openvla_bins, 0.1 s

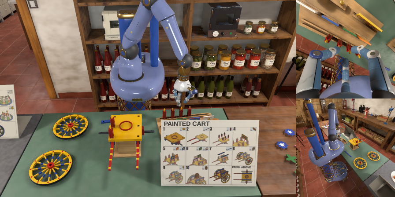R 180 17 1274, -1 81 59, -99 6 -10, 33, tips 0 -25 146, 21 12 147, -21 12 146. Base. Camera 937, -2 -80 -60

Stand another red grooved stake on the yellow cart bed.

143 126 135 128 129 127 60 128 128 128 128 128 128 128 128 128 128 128 128
